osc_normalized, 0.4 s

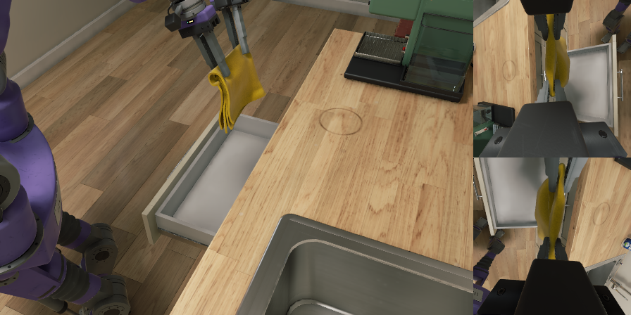R 449 -24 1002, 30 -31 -90, 64 -64 43, 11. L 524 47 1001, 3 -55 -84, -68 60 -42, 10. Camera 187 -805 1532, 25 68 -69, 93 -36 -1

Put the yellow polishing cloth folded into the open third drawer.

[0.018, 0.002, -0.184, -0.004, -0.011, 0.004, 0.85, 0.013, 0.000, -0.177, 0.008, -0.009, 0.000, 0.86]
